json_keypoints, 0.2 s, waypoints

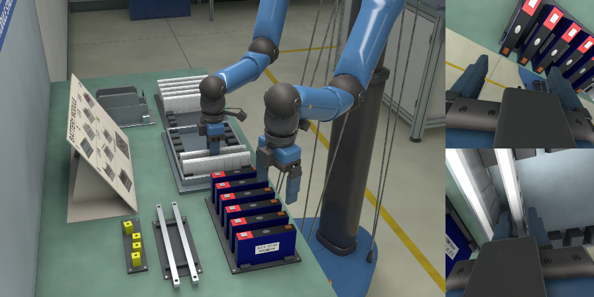R 491 -31 53, 0 0 -100, -35 -94 0, 28. L 574 359 198, 0 0 -100, 0 -100 0, 94. Base. Camera 1218 1067 895, -48 -70 -53, -82 57 0
{"right": {"points": [490.5, -30.6, 172.5, 499.2, -8.6, 52.5, 482.7, -53.4, 52.6]}, "left": {"points": [573.8, 359.4, 318.0, 573.8, 302.4, 198.0, 573.8, 416.4, 198.0]}, "base": [0.0, 0.0, 0.000]}

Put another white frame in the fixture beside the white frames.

{"right": {"points": [489.4, -30.9, 174.2, 498.1, -8.8, 54.2, 481.5, -53.6, 54.2]}, "left": {"points": [573.7, 359.3, 318.1, 573.7, 302.3, 198.1, 573.7, 416.3, 198.1]}}
